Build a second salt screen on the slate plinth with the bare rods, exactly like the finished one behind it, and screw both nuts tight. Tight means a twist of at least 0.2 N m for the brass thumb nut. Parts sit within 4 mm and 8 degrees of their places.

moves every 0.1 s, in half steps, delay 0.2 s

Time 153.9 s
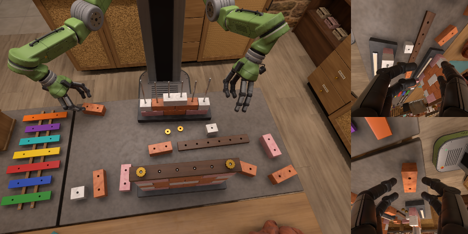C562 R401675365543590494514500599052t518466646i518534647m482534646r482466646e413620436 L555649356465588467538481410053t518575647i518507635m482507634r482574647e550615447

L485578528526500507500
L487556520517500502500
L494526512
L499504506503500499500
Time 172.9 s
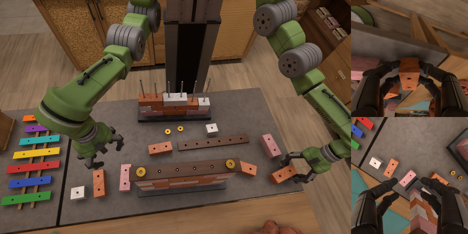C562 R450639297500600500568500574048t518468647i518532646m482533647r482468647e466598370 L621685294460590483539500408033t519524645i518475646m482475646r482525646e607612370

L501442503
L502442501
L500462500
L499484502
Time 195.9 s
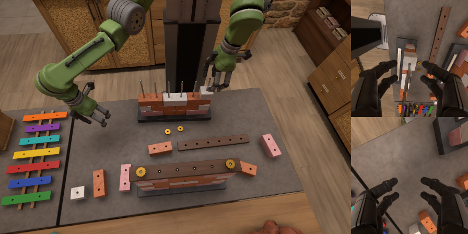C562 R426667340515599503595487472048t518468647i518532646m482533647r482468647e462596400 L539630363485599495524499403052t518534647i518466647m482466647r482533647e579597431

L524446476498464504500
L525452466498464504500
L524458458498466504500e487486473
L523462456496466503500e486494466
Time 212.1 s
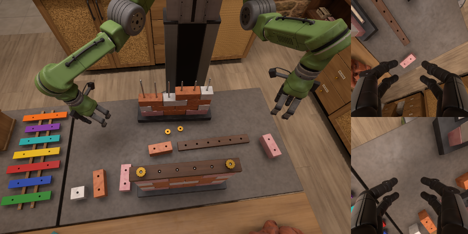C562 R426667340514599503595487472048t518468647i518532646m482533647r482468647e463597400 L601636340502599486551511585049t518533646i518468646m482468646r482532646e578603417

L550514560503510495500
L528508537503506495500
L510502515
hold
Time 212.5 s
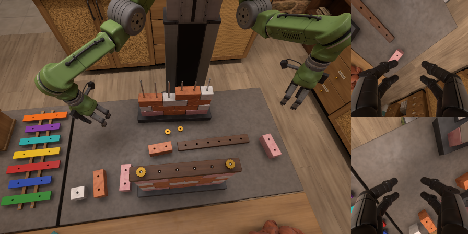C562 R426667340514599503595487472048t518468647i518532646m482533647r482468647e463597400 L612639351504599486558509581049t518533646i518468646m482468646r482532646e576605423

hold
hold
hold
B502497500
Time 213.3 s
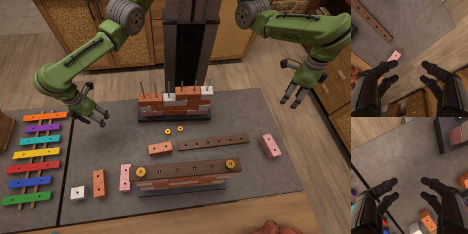C562 R423666338514599503595488472048t518468647i518532646m482533647r482468647e458597397 L609640349504599487558508581049t518533646i518468646m482468646r482532646e572605420

B526448500
B528445500
B529444501
B527447501
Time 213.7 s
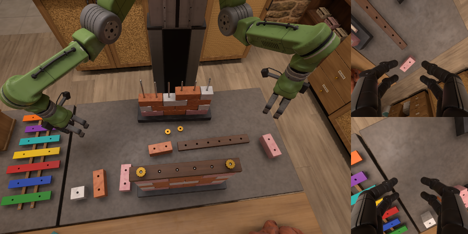C562 R400668325515599503595487472048t518468647i518532646m482533647r482468647e437597385 L587639336505599487558508581049t518533646i518468646m482468646r482532646e551605409

B524453500
B520461500
R506494506499500502500 B515471500
B509483501
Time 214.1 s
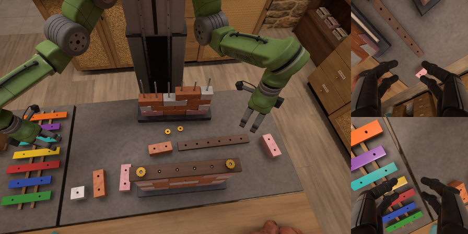C562 R380668313515599503595487472048t518468647i518532646m482533647r482468647e418596373 L567639325505599487558507581049t518533646i518468646m482468646r482532646e531605397

hold
hold
hold
hold
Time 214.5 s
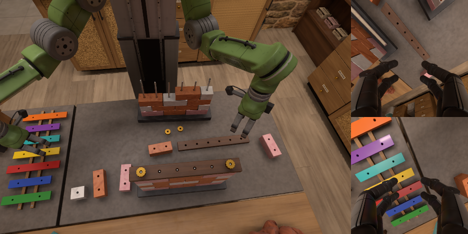C562 R377667310514599503595487472048t518468647i518532646m482533647r482468647e414597371 L563639323505599487558508581049t518533646i518468646m482468646r482532646e527605394

hold
hold
hold
hold
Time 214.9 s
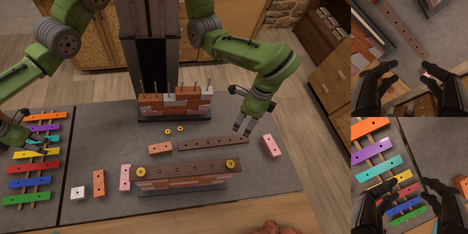C562 R377667311514599503595487472048t518468647i518532646m482533647r482468647e414597371 L564639323505599487558508581049t518533646i518468646m482468646r482532646e527605394

hold
hold
R519500485503514499500t500498500i500502501m500501500r500498500
R534504466505528498500
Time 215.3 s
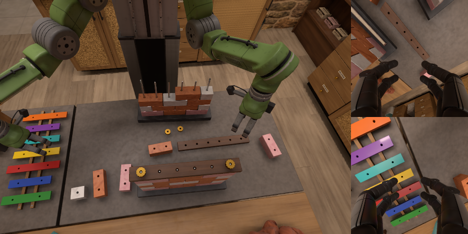C562 R377667311514599503595487472048t518468647i518532646m482533647r482468647e414597371 L564639323505599487558508581049t518533646i518468646m482468646r482532646e527605394

R541504456506534497500
R540504458505534496500i500501500
R542504459505534496500
R543502462506534497500
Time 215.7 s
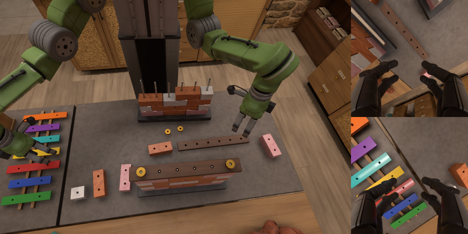C562 R385668302517598504586487451052t518466647i518534647m482533647r482466647e414595366 L563639322505599487558508581049t518533646i518468646m482468646r482532646e527605394

R543502462506534497500
R541504461505534498500
R539504460505532498500
R539504460506532497500
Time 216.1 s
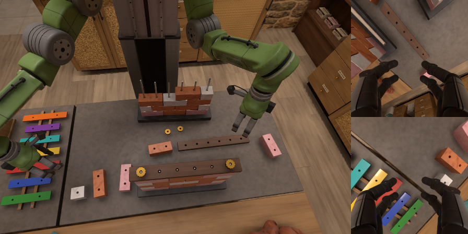C562 R394669293520598504571489430052t518466647i518534647m482534647r482466647e414593359 L564639323505599487558508581049t518533646i518468646m482468646r482532646e527605394

R542504459506534497500
R541504461506534497500
R541504461508532498500
R544504460508532498500
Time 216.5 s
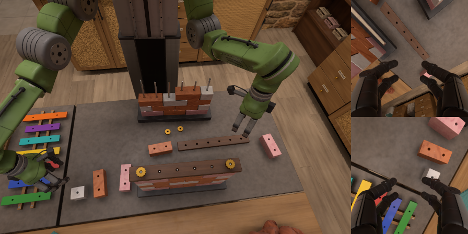C562 R403671284523597505551492414052t518466647i518534647m482534647r482466647e414590352 L564639323505599487558508581049t518533646i518468646m482468646r482532646e527605394

R544504460508532498500
R539508464508532498500e507504465 Le501498498
R531516471505528498500
R523520483504524497500
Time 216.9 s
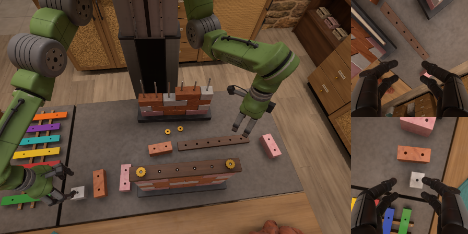C562 R412672275526596506529498404052t518466647i518534647m482534647r482466647e415589343 L564639323505599487558508581049t518533646i518468646m482468646r482532646e527605395

R511512492503514499500
hold
hold
R500500504498500499500
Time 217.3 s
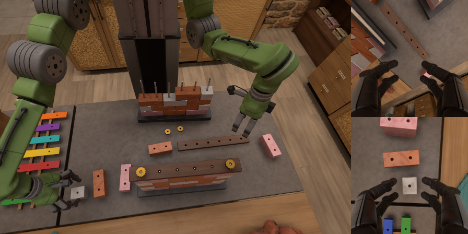C562 R415675272527596506518501402052t518466647i518534647m482534647r482466647e416589339 L564639323505599487558508581049t518533646i518468646m482468646r482532646e527605395

hold
hold
hold
hold
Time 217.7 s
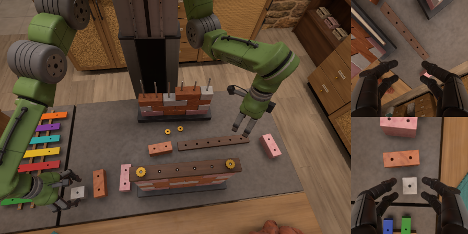C562 R415675272527596505518500402052t518466647i518534647m482534647r482466647e416589340 L564639323505599487558508581049t518533646i518468646m482468646r482532646e527605395

hold
R499498502
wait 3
R499510502
R498520504501500498500
R498526504
R501526503
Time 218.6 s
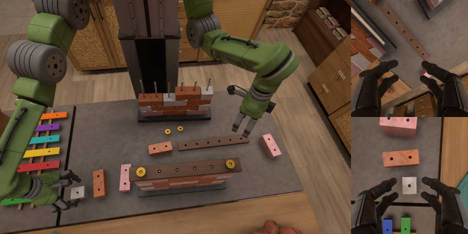C562 R415677272527596505518500402052t518466647i518534647m482534647r482466647e415590339 L564639323505599487558508581049t518533646i518468646m482468646r482532646e527605395

R503530504
R502532501
R500526500
R499516502
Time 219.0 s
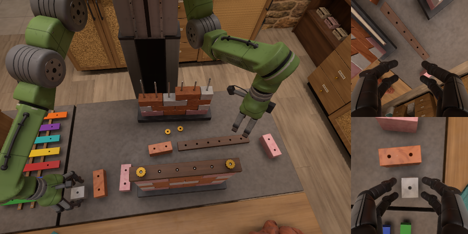C562 R415684273528596506518501402052t518466647i518534647m482534647r482466647e415591337 L564639323505599487558508581049t518533646i518468646m482468646r482532646e527605395

hold
hold
R501498503
hold
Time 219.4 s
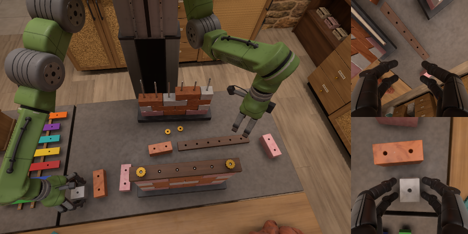C562 R415687272528596506518501402052t518466647i518534647m482534647r482466647e414592336 L564639323505599487558508581049t518533646i518468646m482468646r482532646e527605395

Rt500503500i500497500m500497500r500503500
Rt500509500i500491500m500491500r500509500
Rt500512500i500488500m500488500r500512500
Rt500505499i500493499m500493499r500507499
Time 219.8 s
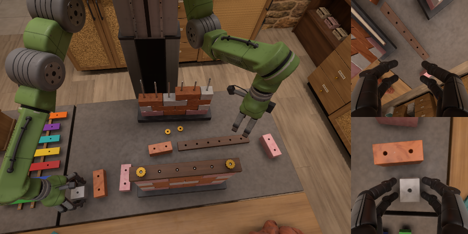C562 R415687273528596506518500402049t518468647i518533647m482532647r482467647e414592336 L564639323505599487558508581049t518533646i518468646m482468646r482532646e527605395

Rt500513495i500480493m500480493r500519493
Rt500523490i500466485m500466485r500533485
Rt500529487i500460480m500460479r500540479
R499488502r500539480
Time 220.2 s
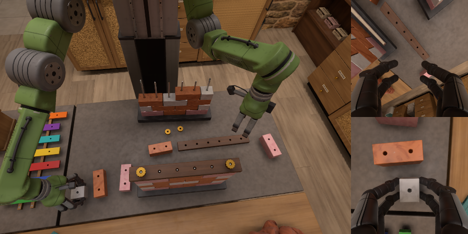C562 R415687273528596506518501402035t518475646i518525646m482525646r482475646e414592336 L564639323505599487558508581049t518533646i518468646m482468646r482532646e527605395

R499478502t500527488
R501466503
R503454504
R503444504
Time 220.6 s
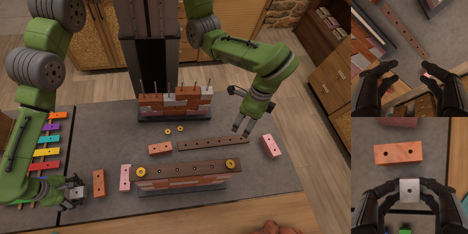C562 R415685272528596506518500402033t518476646i518525646m482525646r482476646e415592337 L564639323505599487558508581049t518533646i518468646m482468646r482532646e527605395

R501444503
R501462503
hold
hold
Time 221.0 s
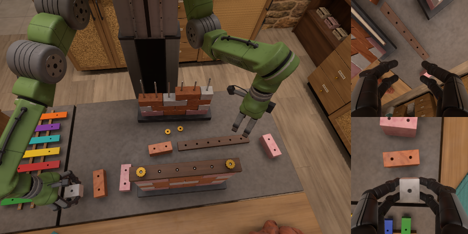C562 R415673273528596505518500402033t518476646i518525646m482525646r482476646e416588341 L564639323505599487558508581049t518533646i518468646m482468646r482532646e527605395

hold
B499500500
B491500500
B477500500
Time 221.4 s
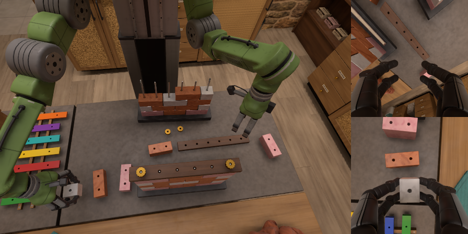C562 R415673273528596506518500402033t518476646i518525646m482525646r482476646e416588341 L564639322505599487558508581049t518533646i518468646m482468646r482532646e527605395

B462500500
B451500500
B444499500
B444499500
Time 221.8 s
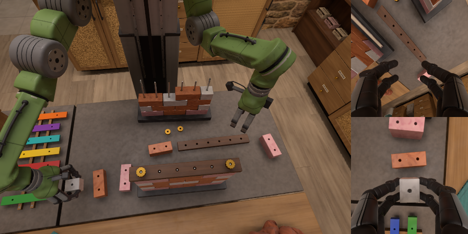C562 R414674283528596506518501402033t518476646i518525646m482525646r482476646e415588356 L563640333505599488558507581049t518533646i518468646m482468646r482532646e526605410

B450500501
B461500501
B476500500
B491500500
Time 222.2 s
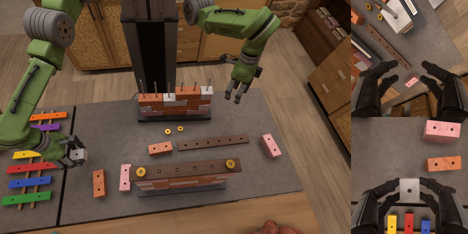C562 R413672308528596505518500402033t518476646i518525646m482525646r482476646e413588376 L561639359505599486557508581049t518533646i518468646m482468646r482532646e525605430

hold
hold
hold
R499494506
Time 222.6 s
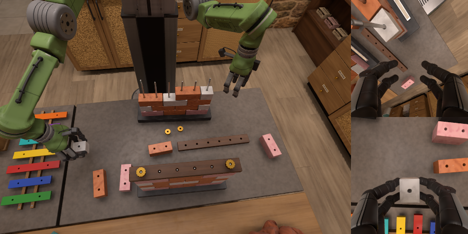C562 R413673311528596506518501402033t518476646i518525646m482525646r482476646e413588378 L561640360505599487557508582049t518533646i518468646m482468646r482532646e525605433

hold
hold
hold
hold
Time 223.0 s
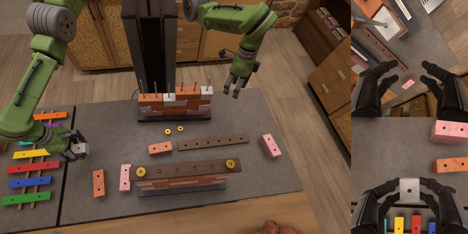C562 R412673311528596505518500402033t518476646i518525646m482525646r482476646e413588378 L561639361505599487557508581049t518533646i518468646m482468646r482532646e525605433

hold
R521476516e513512527
R545452535500502500500e526514553 Le500502500
R560442550500504500500
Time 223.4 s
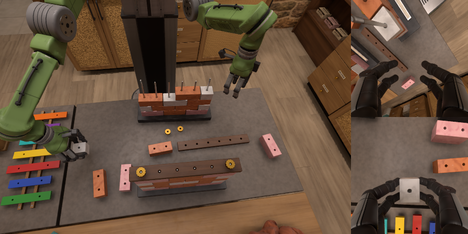C562 R413673311528596506518501402033t518476646i518525646m482525646r482476646e414589380 L561640360505599487557508582049t518533646i518468646m482468646r482532646e525605433

R567438554
R572434552501504498500
R573434546502504496500
R572434543502504496500
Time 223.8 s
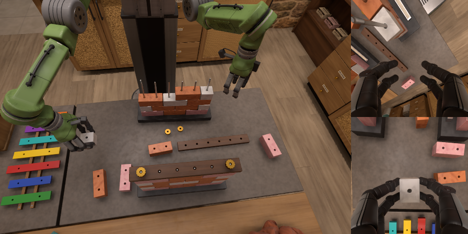C562 R426660320528596504516500401033t518476646i518525646m482525646r482476646e421589395 L561639361505599487557508582049t518533646i518468646m482468646r482532646e525605433

R573436541e519496544
R578436537502502496500e518512534 Le501502498
R581438532502504496500e518514521 Le500498500
R582436530
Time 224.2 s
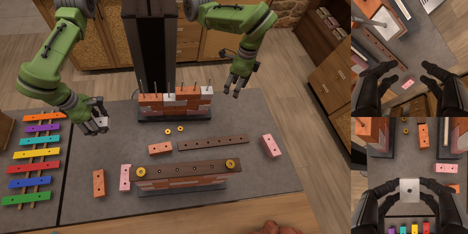C562 R442647329529596503513499401033t518476646i518525646m482525646r482476646e426588405 L561640361505599487557508581049t518533646i518468646m482468646r482532646e525606432

R580436533503502499500
R572434547502504496500
R562438562502504496500
R549442574502504496500
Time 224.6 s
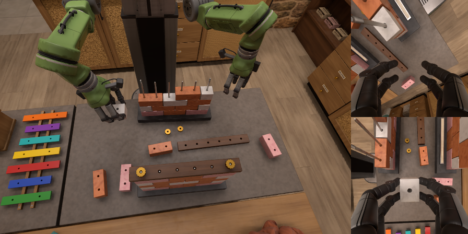C562 R459633335529596502510499401033t518476646i518525646m482525646r482476646e429585410 L561639361505599487557508582049t518533646i518468646m482468646r482532646e525605433

R539446580
R530454580503502499500
R525464572503502499500
R518486551503502499500
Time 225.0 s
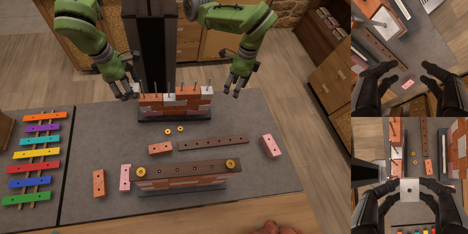C562 R469622350531595501507499400033t518476646i518525646m482525646r482476646e428588420 L561639361505599487557508582049t518533646i518468646m482468646r482532646e525605433

R513506532
R506510514
R502504505501500498500
R499500502
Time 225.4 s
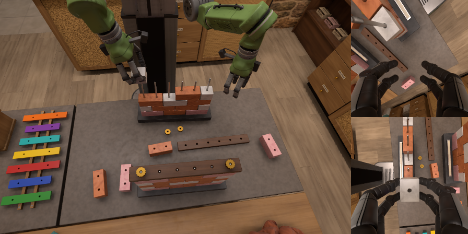C562 R473620360531595501506500400033t518476646i518525646m482525646r482476646e427589425 L561639361505599487557508582049t518533646i518468646m482468646r482532646e525605432

hold
hold
hold
hold
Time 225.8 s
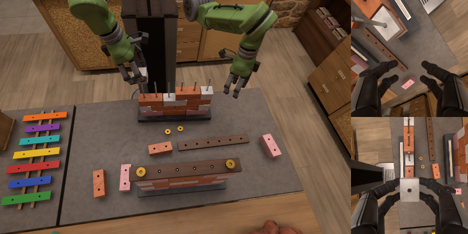C562 R473620360532595502506500400033t518476646i518525646m482525646r482476646e427589425 L561639361505599487557508582049t518533646i518468646m482468646r482532646e525605432

R500498504
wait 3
R497498501501500503500
R496498498503500506500
Re506500489
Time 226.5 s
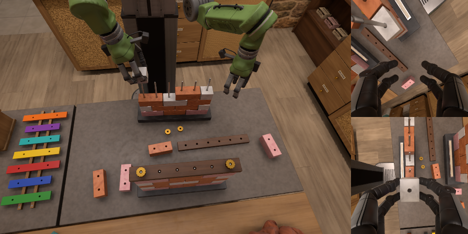C562 R473620360532595502506500400033t518476646i518525646m482525646r482476646e427589425 L561639361505599487557508582049t518533646i518468646m482468646r482532646e525605432

R499502502
R499508502
R497514501
R496518503
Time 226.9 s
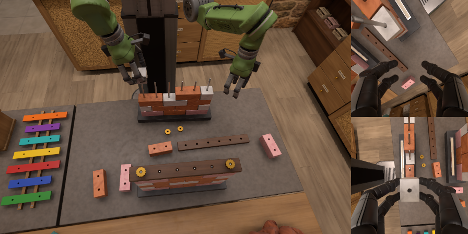C562 R473621360529596503506502400033t518476646i518525646m482525646r482476646e427589424 L561639361505599487557508581049t518533646i518468646m482468646r482532646e525606432

R498516504
R501516503t500526489i500460480r500538482
R502514501
R500508500
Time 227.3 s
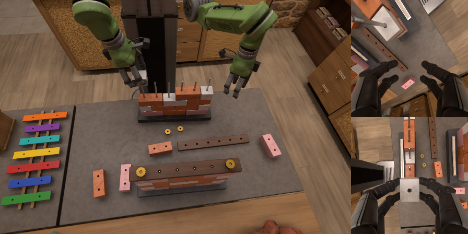C562 R472625360529596503506502400033t518476646i518525646m482525646r482476646e427592424 L561639361505599487557508582049t518533646i518468646m482468646r482532646e525606432

hold
hold
hold
R498510504499502502500
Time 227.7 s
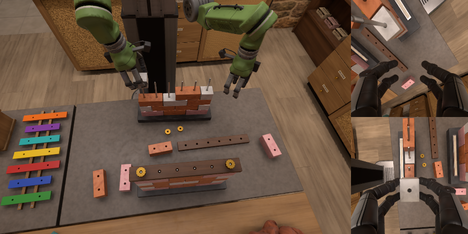C562 R473626359529596503506502400033t518476646i518525646m482525646r482475646e427593424 L561639361505599487557508582049t518533646i518468646m482468646r482532646e525606432

R498526504496502503500
R499544502
R500558500
R500564500500500500500
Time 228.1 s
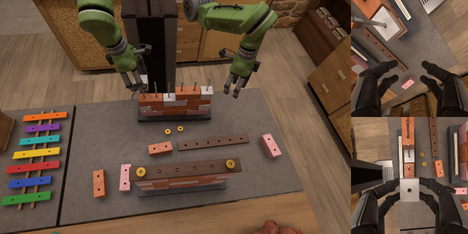C562 R473632359528596502505500400033t518476646i518525646m482525646r482475646e427596426 L561639361505599487557508582049t518533646i518468646m482468646r482532646e525606432

R498560499
R498548499
R497534501
R499520502
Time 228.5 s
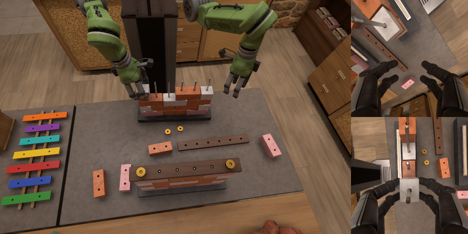C562 R473645359528596502505501400033t518476646i518525646m482524646r482475646e426601427 L561639361505599487557508582049t518533646i518468646m482468646r482532646e525606432

R499510502
R499504502
hold
hold
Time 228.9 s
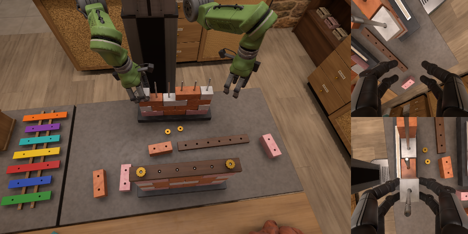C562 R473648359528596502505500400033t518476646i518525646m482525646r482475646e426603428 L561639361505599487557508582049t518533646i518468646m482468646r482532646e525606432

R499500502t500514495i500478492m500479492r500521493
Rt500499500i500499500m500499500r500501500
Ri500501500m500501500r500499500
Rt500499500i500501500m500501500r500499500
Rt500499500i500501500m500501500r500499500
Rt500498500i500502500m500502500r500498500
Rt500495500i500505500m500505500r500495500
Ri500505500m500505500
hold
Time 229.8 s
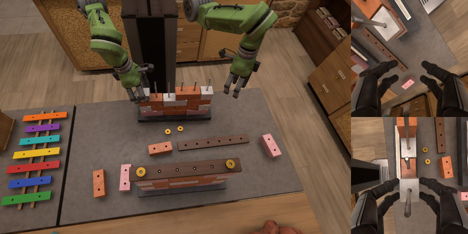C562 R473648359528596502505501400042t518471646i518529646m482529646r482471646e426603428 L561639361505599487557508582049t518533646i518468646m482468646r482532646e525606432

hold
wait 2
R498480499t500498500i500501500m500502500r500498500
R498458499
R498432499499498502500i500501500
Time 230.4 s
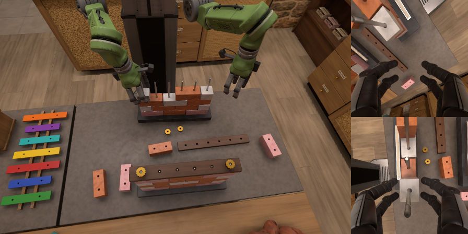C562 R473648359528596502505501400049t518468646i518533646m482532646r482468646e426602427 L561639361505599487557508582049t518533646i518468646m482468646r482532646e525606432

R499410497498498504500e510476476
R499396493497496505500e515464467
R497394480498496508500
R484416453498496508500e524450442
